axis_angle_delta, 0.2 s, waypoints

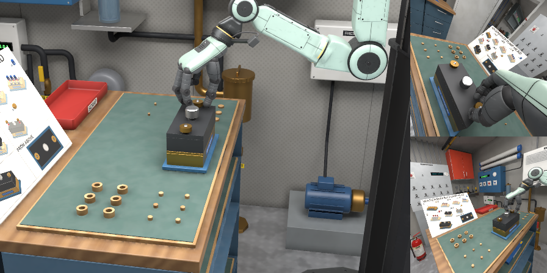R 489 -9 130, 1 0 -100, 98 22 1, 25, tips 27 36 149, 31 80 150, 8 80 150, -13 49 79. Base. Camera 674 1442 720, -13 -90 -43, -99 14 1

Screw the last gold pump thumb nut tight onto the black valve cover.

position: 0.2 -1.0 0.0; rotation: 0.64 0.75 -0.16 0.2; gripper: 2.8; thumb: -0.7 -0.3 0.0; index: 0.0 -0.1 -0.1; middle: 0.0 -0.1 0.0; ring: 0.0 0.0 0.0
